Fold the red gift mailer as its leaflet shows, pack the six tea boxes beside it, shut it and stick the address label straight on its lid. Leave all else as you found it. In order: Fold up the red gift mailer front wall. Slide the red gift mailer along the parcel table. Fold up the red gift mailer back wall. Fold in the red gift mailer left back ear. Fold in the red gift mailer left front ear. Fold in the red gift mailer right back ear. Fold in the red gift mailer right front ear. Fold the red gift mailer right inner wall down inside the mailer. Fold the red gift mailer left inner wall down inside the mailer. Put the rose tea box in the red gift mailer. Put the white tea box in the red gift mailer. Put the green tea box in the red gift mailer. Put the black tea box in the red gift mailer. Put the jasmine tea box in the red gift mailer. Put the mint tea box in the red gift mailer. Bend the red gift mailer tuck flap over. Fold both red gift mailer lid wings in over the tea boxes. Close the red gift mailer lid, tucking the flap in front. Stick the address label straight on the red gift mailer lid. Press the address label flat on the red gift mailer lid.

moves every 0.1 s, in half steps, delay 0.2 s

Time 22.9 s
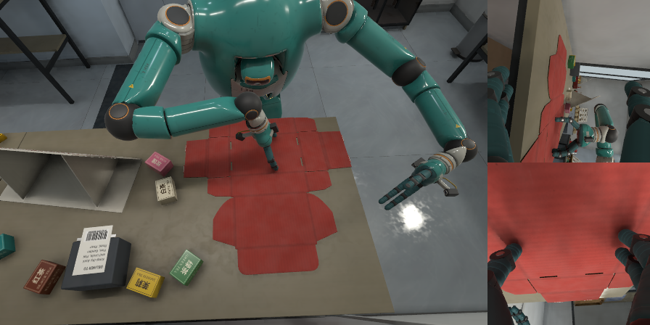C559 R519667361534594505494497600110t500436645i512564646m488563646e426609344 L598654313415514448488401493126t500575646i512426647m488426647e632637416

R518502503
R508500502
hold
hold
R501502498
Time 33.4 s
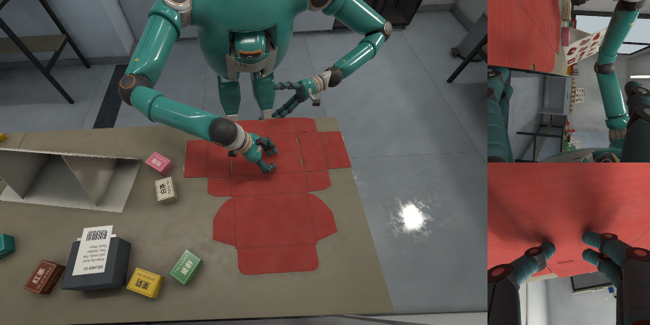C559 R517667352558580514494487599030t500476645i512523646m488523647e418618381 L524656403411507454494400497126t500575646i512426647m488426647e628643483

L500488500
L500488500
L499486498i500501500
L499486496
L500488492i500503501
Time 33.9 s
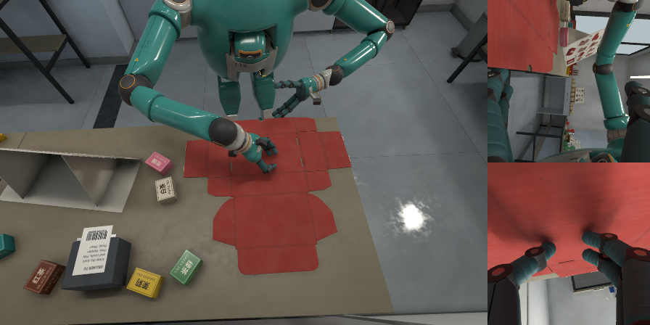C559 R517667351559580514495487599030t500476645i512523646m488523647e418618381 L524654403411507454494400497126t500575646i512425646m488426647e629641481

Ri500500501 L501490488
Rt500499501 L502490484i500505502
Rt500499500 L501488480
Rt500499500i500501501 L504482478i500509504
Ri500502501 L504476478i500512505
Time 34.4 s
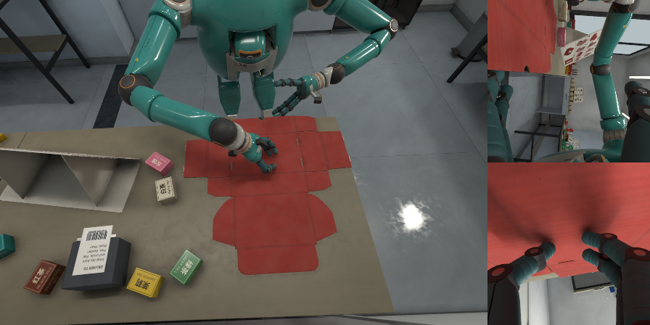C559 R517667351559580514495486599030t500476645i512522646m488523647e418618381 L524651402411507455494400496126t500575646i512421645m488426647e631638478

L505474474i500516506
Rt500501500i500505502 L500474477i500514505
Ri500507502 L500472475i500514505
Ri500509503 L500474475
Ri500510503 L502476471i500512504
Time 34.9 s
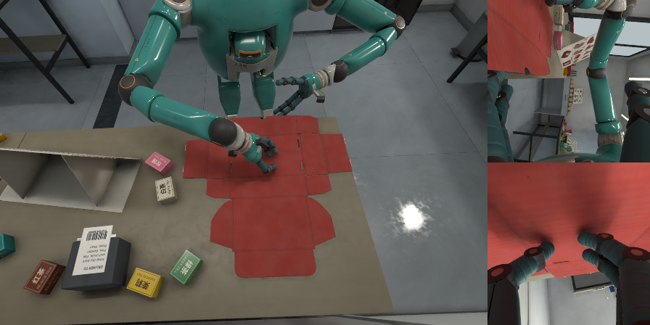C559 R517666351559580514495486599029t500475646i512518645m488523647e418618381 L524646397411508454494400495126t500575646i512423645m488426647e633633472

Ri500511504 L500478469
Ri500512504 L500482469
Ri500513504 L500486469i500508503
Ri500513504 L500488469
Ri500513503 L500492471i500506503
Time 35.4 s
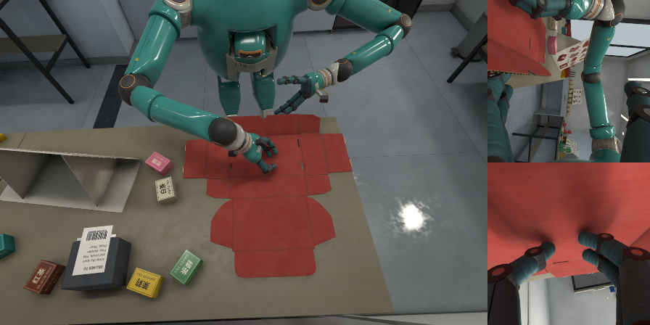C559 R517666351559580514495486599028t500476646i512518645m488523647e418618381 L525640392411508455494400496126t500575646i512428647m488426647e634629466

Ri500512503 L500496477
Ri500511502 L500496484i500505502
R499508504 L499498489
Ri500506501 Li500505502
Ri500504501 Li500504502
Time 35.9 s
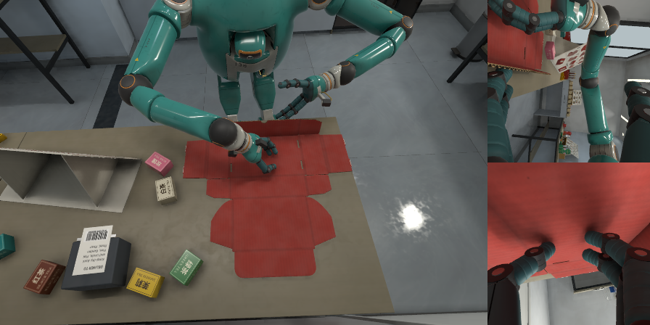C559 R517666351559580514495486599032t500476646i512527648m488523647e418618381 L525638385411508455494400496126t500575646i512428648m488426647e633629461

Ri500502501 Li500504501
Ri500501501 L499500496i500504501
Ri500500501 L501500490498502499500i500503501
Ri500499500 L502498486i500503501
Ri500498500 L500498484498502501500
Ri500498499 L500502484498504501500i500503501
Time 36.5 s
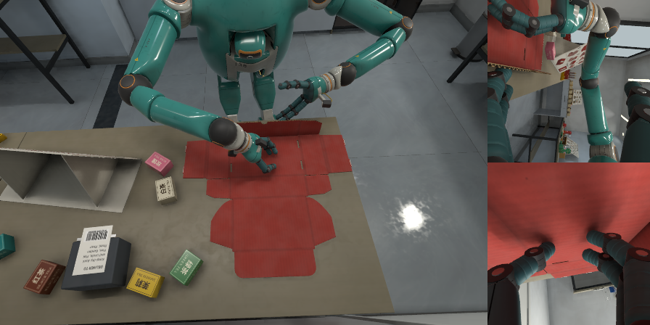C559 R517667351559580514495486599033t500476646i512528648m488523647e418618381 L525638384411508455493400496126t500575646i512427647m488426647e633629461

L502502484
Ri500499499 L502502484498502499500
L501500488498502499500i500502500
Ri500499500 L500500494
Li500501500
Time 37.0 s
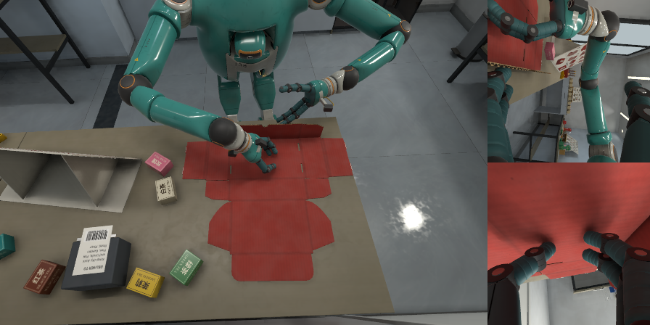C559 R517667351559580514495486599031t500476645i512525647m488523647e418618381 L525638381410508458494400496126t500575646i512428647m488426647e631631459

Rt500499500i500499500
Ri500498500
L499504504i500501501
L501510511
L502512515i500500501
L500512516i500499500
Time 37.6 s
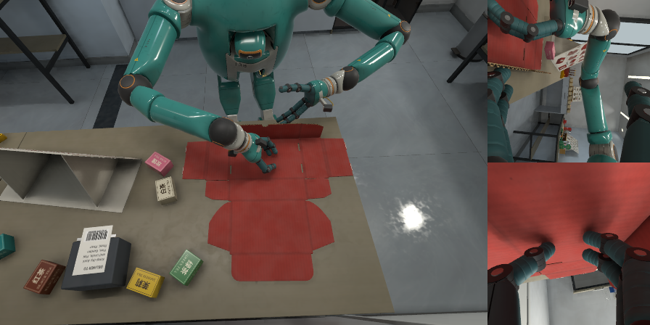C559 R517667352559580514495486599031t500476645i512524647m488523647e418618381 L525639382410507458494400496126t500575646i512427647m488426647e631631459

L500510516
L502510517i500499499
Rt500500501 L502510517
Ri500498499 L500510515
L500506508
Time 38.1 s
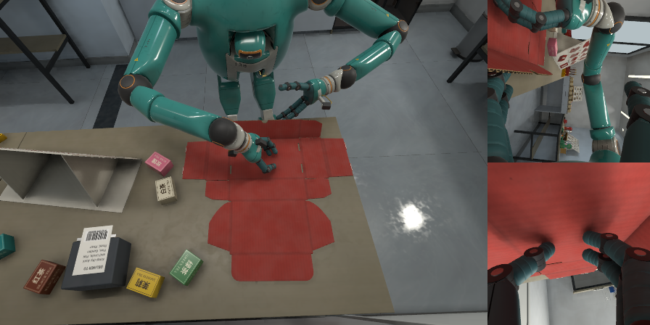C559 R517667352559580514495486599031t500475645i512524647m488523647e418618381 L526641386410507458494400496126t500575646i512427647m488426647e632633463

hold
Ri500501500
hold
L499502502
L500510508
L500518515500502500500
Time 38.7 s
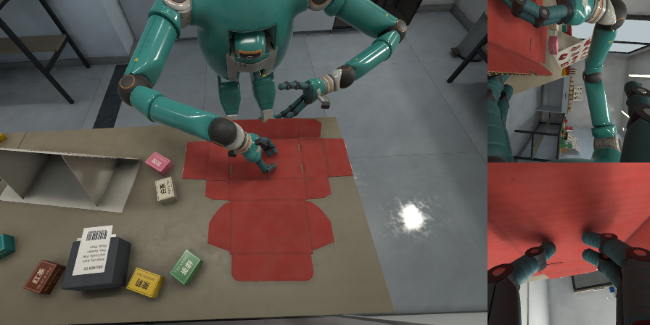C559 R517667351559580514495487599030t500476646i512523646m488523647e418618381 L526642389410507458494400497126t500575646i512426646m488426647e632634466

L500520516
Rt500498500 L500522516
L500522516500502500500
L500520516e498508516
hold
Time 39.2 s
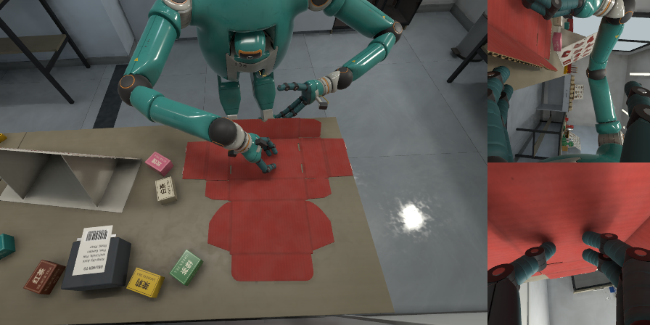C559 R517667351559580514495487599030t500476645i512523646m488523647e418618381 L526647393409507459494400497126t500575646i512426647m488426647e631637470

hold
L500500500
hold
R500504500t500498501
R501498498 L497496497
R502490494 L493494494
R504490486500502500500 L491492494
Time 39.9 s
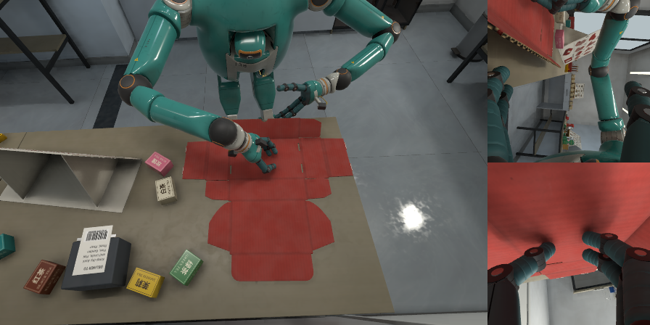C559 R517667351559580514495487599030t500476645i512523646m488523647e418618381 L526649394409507459494400497126t500575646i512426647m488426647e630638472

R507494481500506500500t500501500 L493492494
R508500479500508500500 L493492494
R507502481500506500500 L493492494
R505506489 L494492492
R501508496500502500500 L493492494
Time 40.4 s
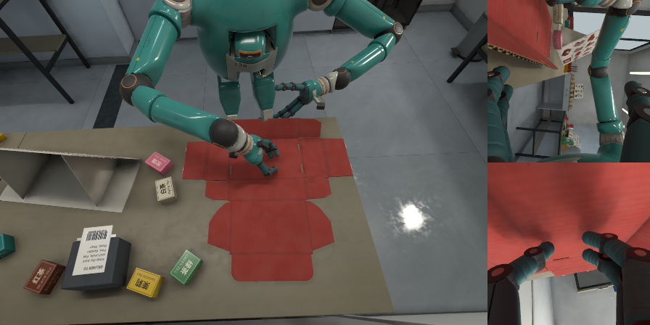C559 R518665348559580512499486599031t500475646i512523646m488523647e420617380 L524647393409507459494400497126t500575646i512426647m488426647e631637468

R500512500 L493492494
R500512500 L493492494
R499514502 L494492492
R499518502 L494490490
Rt500499500 L495486486
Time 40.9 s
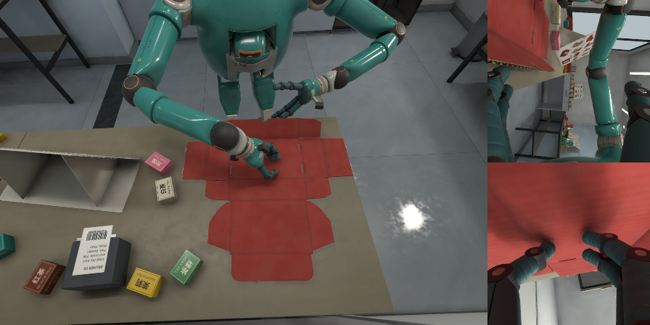C559 R519667346559580511500486599030t500476645i512523646m488523647e421618380 L522645391409507459494400497126t500575646i512426647m488426647e631635464

R499518504i500500501 L499482481
Rt500498501 L500482475
Rt500498501 L501484473
Rt500498501i500500501 L502486471
L502488469i500502501
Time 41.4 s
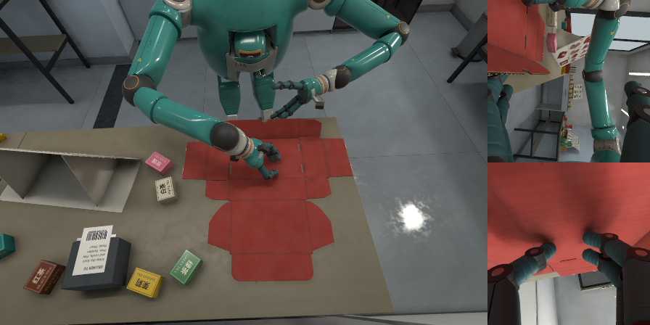C559 R519667346560580510500487599030t500477645i512523646m488523647e421618380 L521641388409507459494400497126t500575646i512425646m488426647e631632459

Ri500500501 L502492469
Rt500497501 L500494471i500504502
L500498471
L502500469i500505502
L502502471i500506503
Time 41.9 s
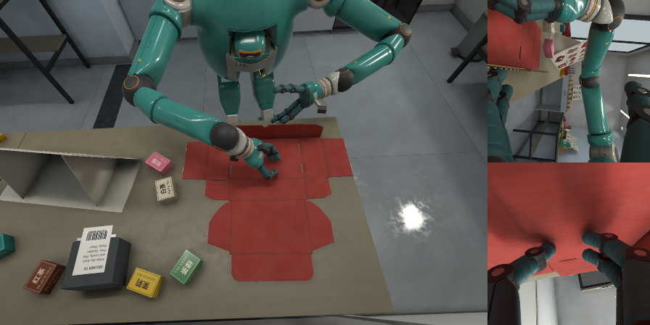C559 R519667346560580510500487599030t500476645i512523646m488523647e421618380 L521638380409507460494400496126t500575646i512423645m488426647e630631453

L501504473
Ri500501502 L500506477i500507503
L499506479i500507502
Rt500497502 L500504485
Li500504501
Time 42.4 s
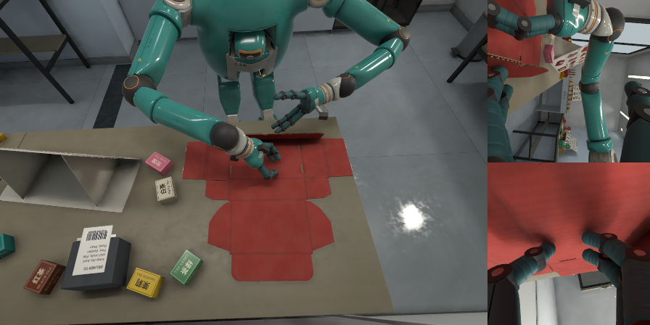C559 R519667346560580510500487599030t500476645i512523646m488523647e421618380 L521639374409508460494400496126t500575646i512425647m488426647e628632450

hold
Rt500497501i500502501 Li500501500
L501502498
L502500509i500499500
Ri500502501 L503496521
L505496528
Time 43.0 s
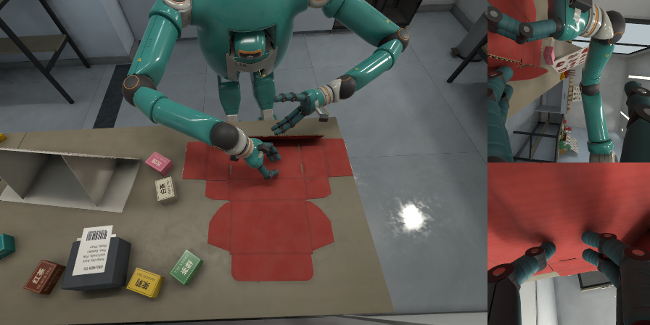C559 R519667346560580511500487599030t500476646i512523647m488523647e421618380 L521639373409508459494400496126t500575646i512429647m488426647e627632449

Ri500502501 L507498529i500497499
Rt500496501 L507504529i500496499
Ri500503500 L505508528i500496499
Rt500496500 L504510530i500497499
L505510528i500499499
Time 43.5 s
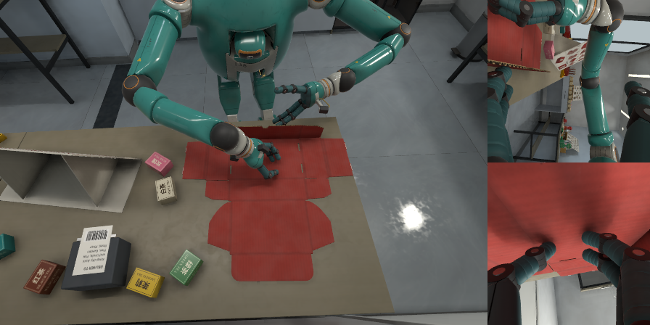C559 R519667346560580511500487599030t500476646i512523647m488523647e421618380 L522638380409507459494400497126t500575646i512428648m488426647e630631455

Rt500495501 L504506518
Li500501500
hold
Ri500503502
hold
Rt500495502
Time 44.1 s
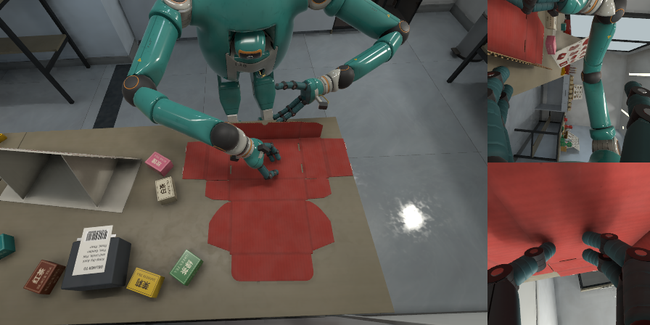C559 R519667346560580511500487599030t500476645i512523646m488523647e421618380 L523640386409507459494400497126t500575646i512426647m488426647e631632460

L501502498
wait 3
L493496486
L488490474
Rt500495502i500504502 L490490466
L497494464
Rt500494502 L499498465
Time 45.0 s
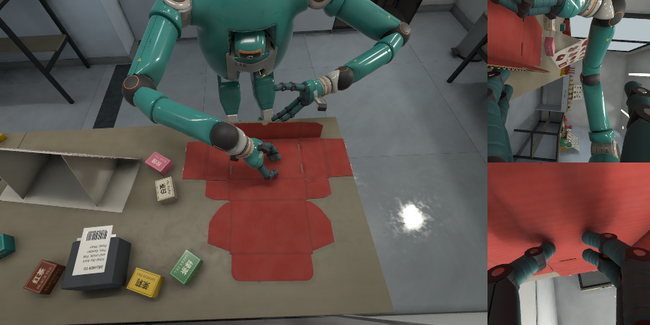C559 R519667346560580511500487599030t500476645i512523646m488523647e421618380 L521639383409507459494400497126t500575646i512426646m488426647e631631457

L501502465
L501504465
L501508465
L500510469i500503501
Rt500494501i500505501 L502512471
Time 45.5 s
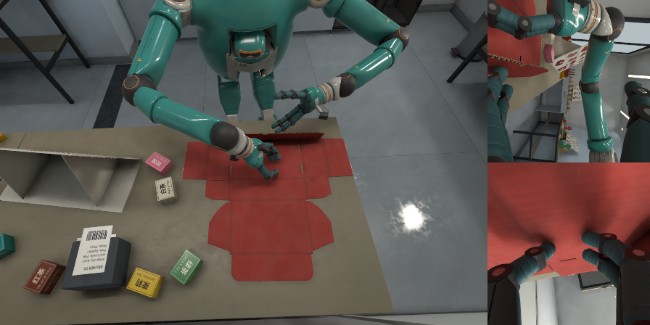C559 R519667346560580510500487599030t500476646i512523647m488523647e421618380 L521639374409507460494400496126t500575646i512424646m488426647e628632450

L502512476
L501510482
hold
hold
Li500499500
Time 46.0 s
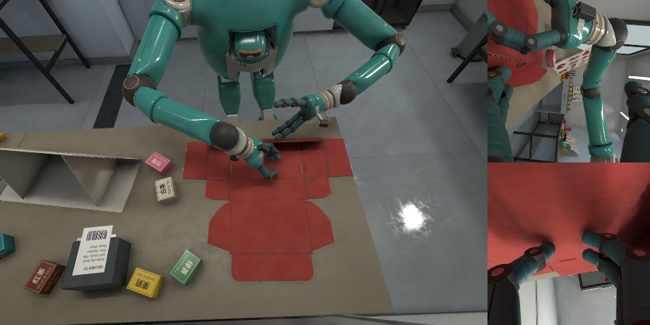C559 R519667346560580510500487599030t500476645i512523646m488523647e421618380 L521641369409508460494400496126t500575646i512428647m488426647e625635447

hold
Ri500506502 L501500496i500498500
L502494509
L504488522i500497499
L504488532
L504492538i500496498
L502496540i500496498
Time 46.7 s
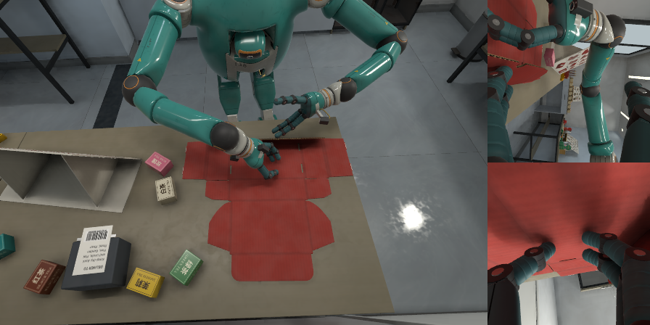C559 R519667346560579510500487599030t500476645i512523646m488523647e421618380 L521639372409507459494400496126t500575646i512429648m488426647e627634449

L500502539i500496498
L499506535i500498499
Ri500506502 L498508529i500501500
Rt500493502 L500506515i500502501
hold
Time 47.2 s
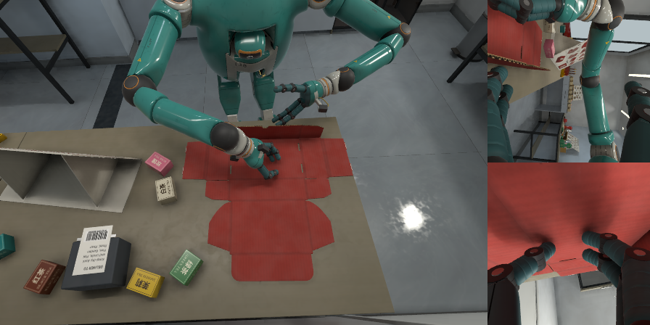C559 R519667346560579511500487599030t500476645i512523646m488523647e421618380 L522639382409507459493400497126t500575646i512424646m488426647e631631456

Ri500507502
hold
R499516502 L506498500t500497500i500504500m500504500
R501498504 L531492506t500494502i500505502m500505502
R500478506501500502500t500492502i500508502m500501500 L560488514t500497500i500502500m500503500e516490556
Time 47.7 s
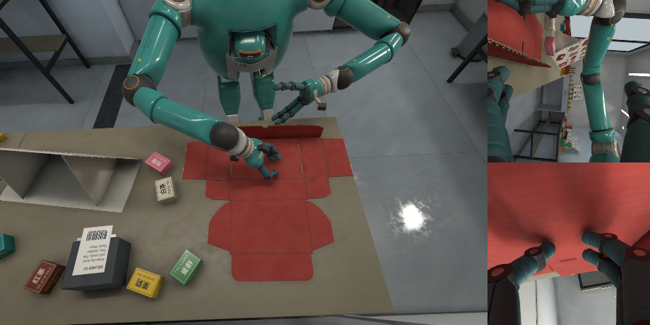C559 R519667346560580511500487599030t500476645i512523646m488523647e421618380 L522639385409507459494400497126t500575646i512426647m488426647e631632458

R503460511497500505500i500501500 L572484517t500497499i500504499m500503499
R504454518491500510500t500501499i500497499m500502500 L572482517i500503499
R503460519488500513500t500504498i500496498 L572482515t500497499i500503499m500503499
R504460518488498513500i500498499m500502500 L574484516t500497500i500504500m500504500
R505460518489498511500 L574484516t500496500i500505500m500505500
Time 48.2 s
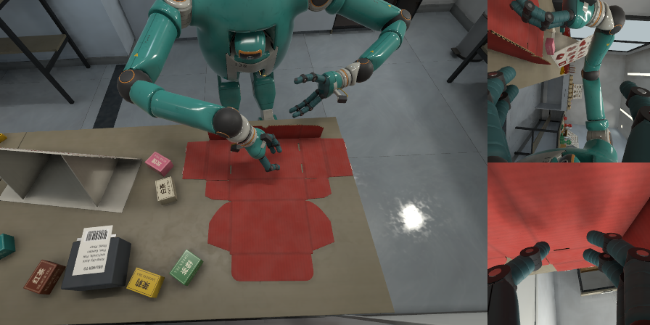C559 R519659349555583507501491600039t500470647i512528648m488525647e420613379 L538635388409507459493400497119t500569646i512433647m488432647e635629472

R505462520489500511500t500499500i500501500m500502500 L571486513502500501500t500493500i500508500m500509500
R506472524492500512500t500499500 L556496501514498502500t500490500i500505500m500505500
R509482529499500512500i500502500 L539506488528496503500t500491500i500508500m500507500
R510488532501500513500t500499500 L532512480534494503500t500493500i500505500m500505500
R510488532501500513500t500499500m500501500 L532512480534492503500t500494500i500508500m500508500
